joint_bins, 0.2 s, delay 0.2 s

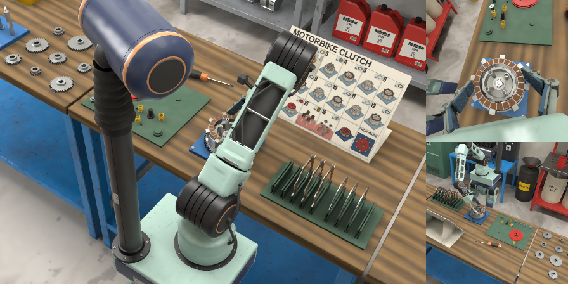R joints 6 42 19 101 27 51 -124, 467 213 971, -22 51 -83, 92 40 0, 123. Torso joints 430. Base. Camera -551 -352 2113, 59 36 -72, 56 -83 5

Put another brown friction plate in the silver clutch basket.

128 129 128 127 128 129 129 209 128 128 128 128
